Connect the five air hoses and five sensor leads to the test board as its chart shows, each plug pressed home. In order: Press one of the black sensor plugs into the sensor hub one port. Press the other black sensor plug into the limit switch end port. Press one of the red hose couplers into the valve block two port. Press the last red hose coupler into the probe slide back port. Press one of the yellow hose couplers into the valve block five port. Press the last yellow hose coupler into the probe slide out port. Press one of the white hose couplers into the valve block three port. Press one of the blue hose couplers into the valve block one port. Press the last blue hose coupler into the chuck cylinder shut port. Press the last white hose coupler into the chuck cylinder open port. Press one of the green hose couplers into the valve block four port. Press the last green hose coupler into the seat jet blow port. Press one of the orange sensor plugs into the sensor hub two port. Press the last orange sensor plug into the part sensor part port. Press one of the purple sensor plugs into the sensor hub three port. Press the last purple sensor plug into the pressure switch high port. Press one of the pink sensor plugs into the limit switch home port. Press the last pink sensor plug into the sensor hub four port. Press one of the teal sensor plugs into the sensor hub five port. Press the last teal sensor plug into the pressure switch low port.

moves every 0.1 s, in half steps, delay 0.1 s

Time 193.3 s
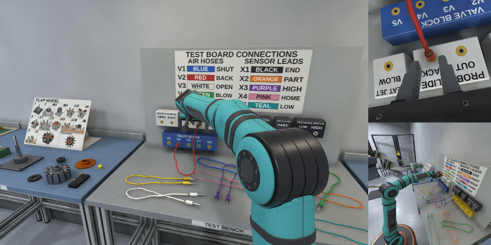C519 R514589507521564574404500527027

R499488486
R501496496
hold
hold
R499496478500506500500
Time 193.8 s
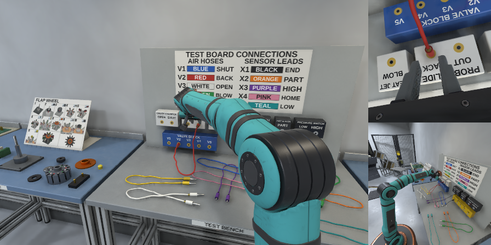C519 R513588505521565574404500527027

R494496456500512500500
R486496425500520500500
R479498404500528500500
R479502392500532500500
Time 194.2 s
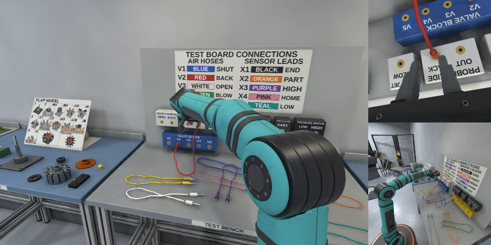C519 R512588497526565572406500534027

R478502387500536500500
R479506388500538500500
R476508392500540500505
R476508401500542500500
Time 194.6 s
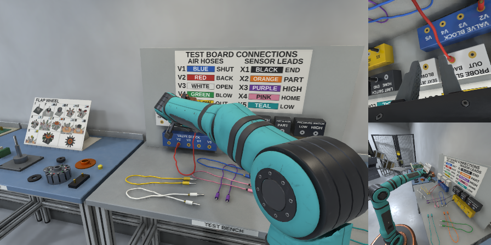C519 R507589475543564563418500557033

R478510412500542500496
R481514425497542500500
R484518433497542500500
R484522441497544500500
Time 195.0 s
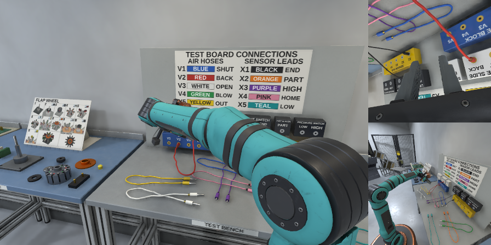C519 R503592461558564550434500575029

R483526448500544500500
R484530453500542500500
R486536455498542499504
R486540455497542501500
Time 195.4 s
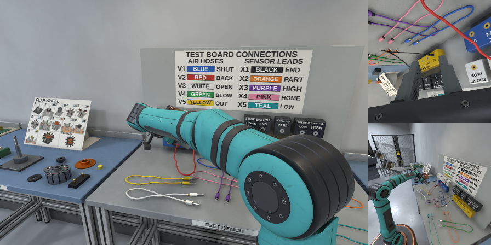C519 R500597452569564534456499590033

R484542459497544501500
R486546460499544502500
R485552462498542499500
R487566460498540499500
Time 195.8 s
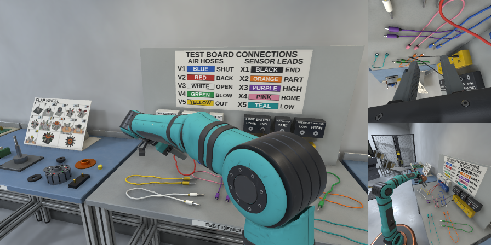C519 R497606445575564515481499598033

R487580460498540500503
R490588466500534502500
R493588473500526502495
R497572480498518502500
